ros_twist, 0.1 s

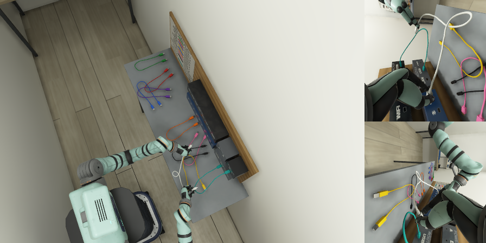R 491 -42 1002, 72 5 -69, -3 100 4, 2, tips 14 27 105, 14 46 106, 5 38 53. L 571 174 1023, 67 24 -71, -34 94 0, 2, tips 12 -28 104, 13 -48 106, 5 -38 53. Base. Camera 332 -170 2576, 17 31 -94, 90 -43 2

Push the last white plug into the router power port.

right_twist: {linear: {x: 0.000, y: 0.000, z: 0.000}, angular: {x: 0.00, y: 0.00, z: 0.00}}
right_gripper: {position: 0.000}
right_thumb: {thumb_x: 0.000, thumb_y: 0.000, thumb_z: 0.000}
right_index: {index_x: 0.000, index_y: 0.000, index_z: 0.000}
right_middle: {middle_x: 0.000, middle_y: 0.000, middle_z: 0.000}
left_twist: {linear: {x: 0.000, y: 0.000, z: 0.000}, angular: {x: 0.00, y: 0.00, z: 0.00}}
left_gripper: {position: 0.000}
left_thumb: {thumb_x: 0.000, thumb_y: 0.000, thumb_z: 0.000}
left_index: {index_x: 0.000, index_y: 0.000, index_z: 0.000}
left_middle: {middle_x: 0.000, middle_y: 0.000, middle_z: 0.000}
cmd_vel: {linear: {x: 0.000, y: 0.000}, angular: {z: 0.00}}
